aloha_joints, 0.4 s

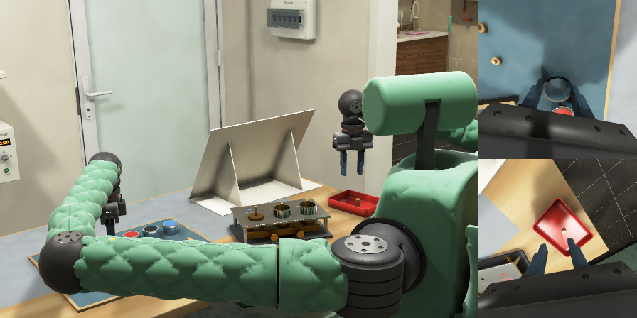R joints 116 97 -96 133 -78 107 83, 450 -520 121, 0 0 -100, -71 -71 0, 40. L joints 92 31 -88 88 91 -93 103, 866 96 31, 0 0 -100, 73 -68 0, 50. Torso joints 507. Camera -335 1214 737, 55 -79 -29, -83 -56 -3
[1.604, 0.547, -1.529, 1.528, 1.594, -1.629, 1.802, 0.46, 2.033, 1.691, -1.669, 2.328, -1.365, 1.863, 1.456, 0.36, 0.507]

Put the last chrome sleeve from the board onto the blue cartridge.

[1.643, 0.543, -1.503, 1.530, 1.625, -1.676, 1.812, 0.37, 2.035, 1.691, -1.667, 2.327, -1.362, 1.866, 1.456, 0.36, 0.505]
